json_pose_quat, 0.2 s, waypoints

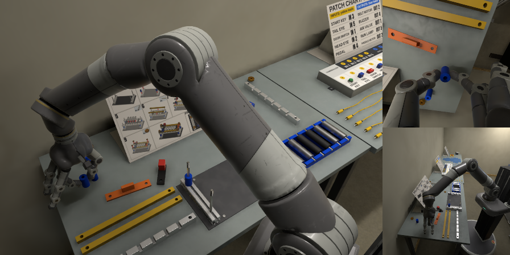R 694 43 893, 1 0 -100, 27 96 0, 18, tips 0 -24 175, 30 108 170, 0 17 178, -30 100 174. Base. Camera 86 347 1635, 41 -61 -67, -84 -55 -1
{"arm": {"position": [0.694, 0.043, 0.893], "rotation": [0.004, 0.134, 0.991, 0.001], "gripper": 0.018, "thumb": [0.000, -0.024, 0.175], "index": [0.030, 0.108, 0.170], "middle": [0.000, 0.017, 0.178], "ring": [-0.030, 0.100, 0.174]}, "base": [0.000, 0.000, 0.000]}

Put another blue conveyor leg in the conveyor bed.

{"arm": {"position": [0.668, 0.022, 0.924], "rotation": [0.000, 0.147, 0.989, 0.001], "gripper": 0.003, "thumb": [0.000, -0.015, 0.172], "middle": [0.000, 0.005, 0.173], "ring": [-0.030, 0.098, 0.175]}, "base": [0.000, 0.000, -0.001]}
